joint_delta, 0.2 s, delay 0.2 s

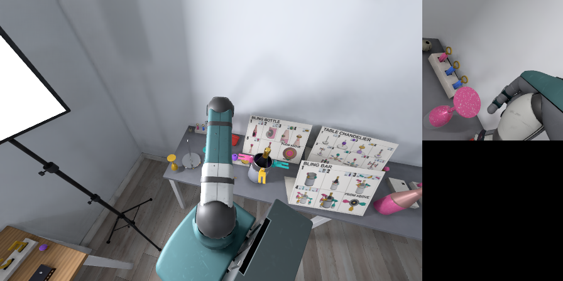R joints 55 64 72 7 -12, 472 -576 204, -9 -9 -99, 70 -71 0, 17, tips 15 24 124, 16 69 125, 7 43 74. Torso joints 804. Base. Head -52 49. Camera -11 111 993, 41 -52 -75, -78 -62 0

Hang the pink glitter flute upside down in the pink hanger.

R479534437530508501t500500500i500500500m499500500 B500500500
